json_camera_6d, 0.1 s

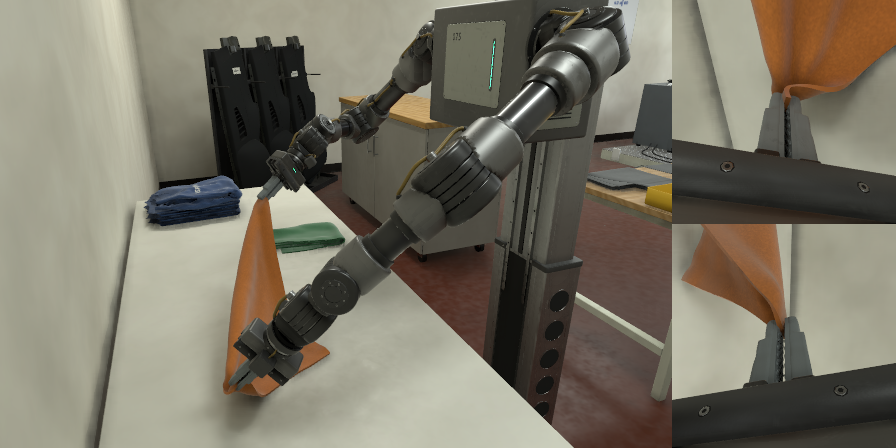R -191 -71 1242, -59 74 -33, -42 -62 -66, 4. L -177 284 853, -64 66 39, 75 66 11, 3. Base. Camera 1446, -2 -93 -36
{"right": {"position": [-0.191, -0.071, 1.242], "rotation": [0.691, 0.249, -0.679, -0.422, -0.624, -0.658], "gripper": 0.004}, "left": {"position": [-0.177, 0.284, 0.853], "rotation": [0.186, -0.361, 0.914, 0.746, 0.658, 0.108], "gripper": 0.003}, "base": [0.000, 0.000, 0.000]}

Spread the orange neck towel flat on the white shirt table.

{"right": {"position": [-0.190, -0.071, 1.243], "rotation": [0.690, 0.249, -0.679, -0.423, -0.623, -0.658], "gripper": 0.004}, "left": {"position": [-0.177, 0.284, 0.853], "rotation": [0.185, -0.361, 0.914, 0.746, 0.657, 0.108], "gripper": 0.018}, "base": [0.000, 0.000, 0.000]}
